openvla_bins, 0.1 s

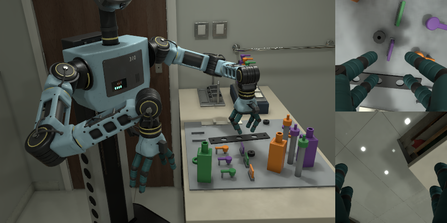R -40 179 876, 4 90 43, 65 -35 67, 112, tips 19 -66 131, 19 66 131, -19 66 131, -19 -66 131. L 304 65 1214, 5 90 43, -97 14 -18, 35, tips 19 26 131, 19 -26 132, -19 -26 132, -19 26 132. Base. Camera 720, -4 -90 -43

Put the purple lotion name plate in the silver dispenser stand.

128 128 128 128 128 128 255 128 128 128 128 128 128 128 128 128 128 128 128 128 135 132 128 136 132 57 128 124 126 128 132 126 128 132 126 128 124 126 128 128 128
